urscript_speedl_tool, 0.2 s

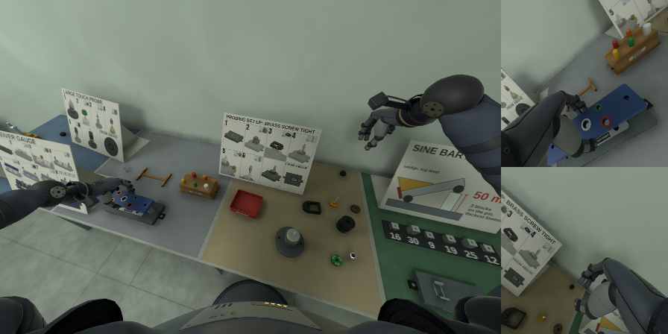R 360 344 393, 0 100 0, 18 0 98, 29, tips 15 25 125, 24 69 126, 7 69 125, -10 40 66, -21 39 59. L -498 584 329, 0 100 -1, -27 -1 -96, 52, tips 15 -13 124, 23 -80 125, 6 -80 125, -10 -42 56, -22 -42 51. Base. Head 0 50. Camera 677, 0 77 64, 100 0 0

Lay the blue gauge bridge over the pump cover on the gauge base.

speedl(in_tool([0.000, 0.000, 0.000, 0.00, 0.00, 0.00]), a=5) # right
rq_move(179) # right
set_thumb([0.000, 0.000, 0.000]) # right
set_index([0.000, 0.000, 0.000]) # right
set_middle([0.000, 0.000, 0.000]) # right
set_ring([0.000, 0.000, 0.000]) # right
set_little([0.000, 0.000, 0.000]) # right
speedl(in_tool([-0.001, -0.002, 0.024, 0.00, 0.00, 0.00]), a=5) # left
rq_move(157) # left
set_thumb([0.000, 0.000, 0.000]) # left
set_index([0.000, 0.000, 0.000]) # left
set_middle([0.000, 0.000, 0.000]) # left
set_ring([0.000, 0.000, 0.000]) # left
set_little([0.000, 0.000, 0.000]) # left
set_base([0.000, 0.000, 0.00])
set_head([0.00, 0.00])
